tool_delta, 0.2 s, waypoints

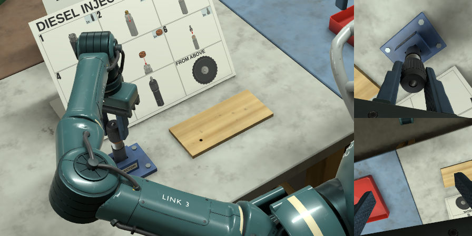R 295 611 886, 0 100 0, -88 0 -47, 110. L -187 852 806, 0 100 0, -94 0 35, 30. Base. Camera 978, -5 71 70, 100 7 0

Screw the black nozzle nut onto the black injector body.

R500500500 L500500502500500500495 B500500500
